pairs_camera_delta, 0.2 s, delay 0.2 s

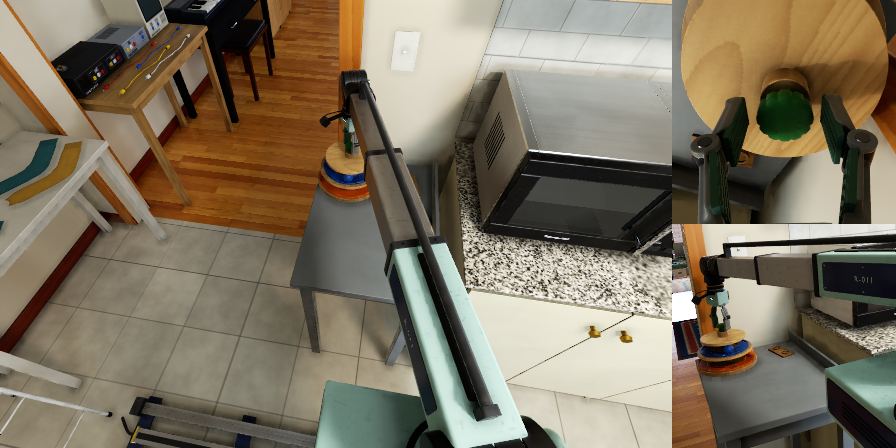R 51 -270 1120, 0 60 80, -37 -74 56, 55. Camera 895, 0 -60 -80

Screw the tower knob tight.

position x=+0 y=+0 z=+0 rotation rx=+0.0 ry=-30.8 rz=-40.9
